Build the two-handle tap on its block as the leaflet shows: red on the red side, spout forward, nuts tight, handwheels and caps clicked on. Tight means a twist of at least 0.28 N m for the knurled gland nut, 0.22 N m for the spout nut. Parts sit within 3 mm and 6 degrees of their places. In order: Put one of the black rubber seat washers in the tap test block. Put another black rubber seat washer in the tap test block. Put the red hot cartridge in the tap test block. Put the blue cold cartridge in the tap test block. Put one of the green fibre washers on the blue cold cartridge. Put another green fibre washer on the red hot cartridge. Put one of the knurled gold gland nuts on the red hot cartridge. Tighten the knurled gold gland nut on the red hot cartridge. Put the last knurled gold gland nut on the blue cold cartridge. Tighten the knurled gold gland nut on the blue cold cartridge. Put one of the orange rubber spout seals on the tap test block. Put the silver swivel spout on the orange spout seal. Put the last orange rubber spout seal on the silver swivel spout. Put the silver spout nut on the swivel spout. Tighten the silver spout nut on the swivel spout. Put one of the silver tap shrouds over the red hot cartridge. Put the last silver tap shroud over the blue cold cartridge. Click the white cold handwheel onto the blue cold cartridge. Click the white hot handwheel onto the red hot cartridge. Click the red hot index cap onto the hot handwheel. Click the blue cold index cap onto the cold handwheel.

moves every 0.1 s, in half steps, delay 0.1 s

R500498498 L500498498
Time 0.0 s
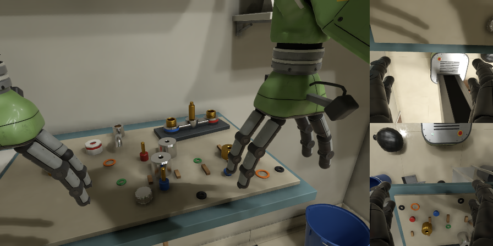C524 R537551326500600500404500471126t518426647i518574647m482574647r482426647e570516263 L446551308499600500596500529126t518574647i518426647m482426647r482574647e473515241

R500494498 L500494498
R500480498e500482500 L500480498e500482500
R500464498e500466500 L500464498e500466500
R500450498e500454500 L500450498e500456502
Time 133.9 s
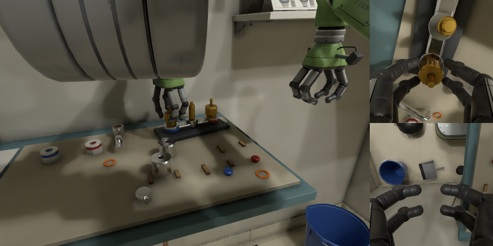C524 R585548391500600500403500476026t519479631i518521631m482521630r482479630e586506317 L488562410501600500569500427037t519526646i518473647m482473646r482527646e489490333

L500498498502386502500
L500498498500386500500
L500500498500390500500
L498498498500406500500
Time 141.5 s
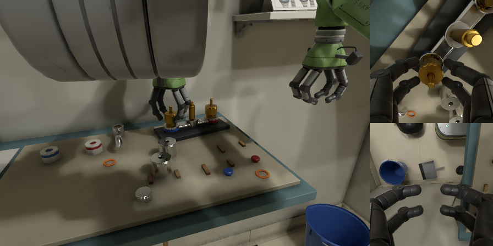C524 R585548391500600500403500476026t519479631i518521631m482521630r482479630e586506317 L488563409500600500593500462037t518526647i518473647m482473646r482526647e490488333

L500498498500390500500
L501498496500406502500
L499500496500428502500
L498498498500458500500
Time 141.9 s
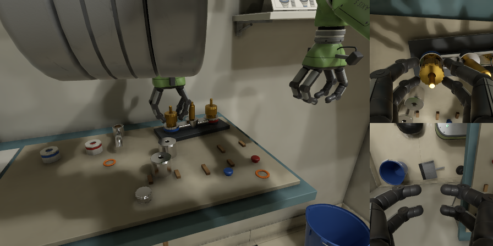C524 R585548391500600500403500476026t519479631i518521631m482521630r482479630e586506317 L488562410499600500592500539037t518526647i518473647m482473646r482526647e490488333

Le499550494
L500498498
Le499550494
hold
hold
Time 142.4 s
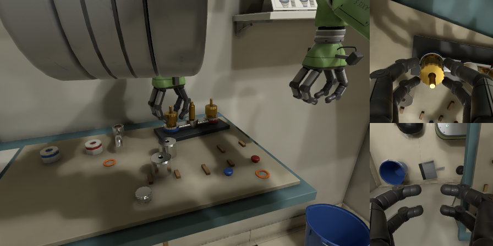C524 R585548391500600500403500476026t519479631i518521631m482521630r482479630e586506317 L488562410499600500583501555037t518526647i518473647m482473646r482526647e489488333

L498498498500502500500t500497500i500503500m500502500r500497500
L498498498500506500500t500494500i500508500m500508500r500491500
L498498498502508500500i500510500m500510500r500495500
L500498498502510500500t500494500i500505500m500505500r500494500
L500498498500518500500t500494500i500505500m500505500r500499500
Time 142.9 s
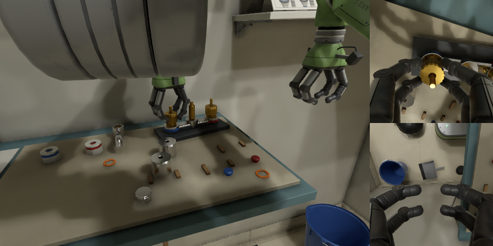C524 R585548391500600500403500476026t519479631i518521631m482521630r482479630e586506317 L488562410499600500585500552026t518522647i518479647m482479647r482521647e489488333

L500498498500526500500t500493497i500509496m500508497r500489496
L500498498500544500500t500488495i500520492m500518493r500480492
L500498498500564500500t500484493i500524489m500523489r500475489
L501498496500586500500t500487495i500519492m500519492r500481492
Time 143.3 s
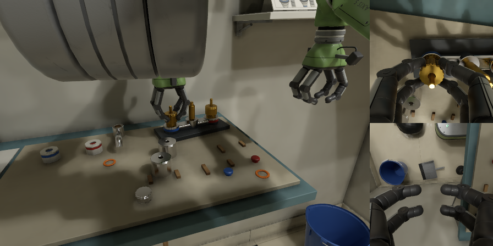C524 R585548391500600500403500476026t519479631i518521631m482521630r482479630e586506317 L488563410499600500594501533018t519517646i518483646m482484646r482517646e490489333

L501498496500602500500t499490495i500517493m500516493r500484493
L498498498500610500500t499488495i500520492m500518492r500481492
L498498498500612500500t499486494i500522490m500521491r500479491
L500498498500612500500i500523489m500522490r500477490
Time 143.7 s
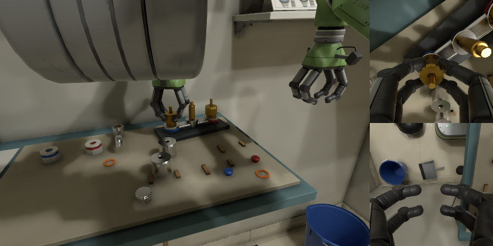C524 R585548391500600500403500476026t519479631i518521631m482521630r482479630e586506317 L488563410500600500593501464017t519517646i518484646m482484645r482516646e490492333

L500498498500612498500t499485493
L500498498500614498500
L500498498500614500500
L501498496500612500500
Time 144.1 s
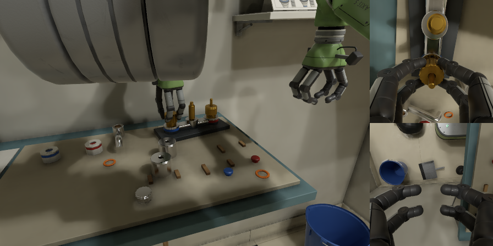C524 R585548391500600500403500476026t519479631i518521631m482521630r482479630e586506317 L487563410501600501536500407016t519516646i518484645m482485645r482516645e489495333

L501498496500612500500
L501498496500612500500
L501498496500612500500
L501500496500612500500
